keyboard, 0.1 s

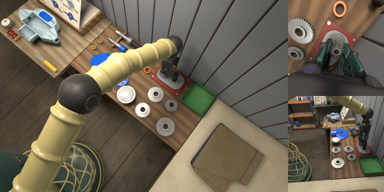R 130 942 462, 0 100 0, 41 0 91, 35. Camera 1030, 0 95 30, 100 0 0

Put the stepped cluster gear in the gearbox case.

> z27
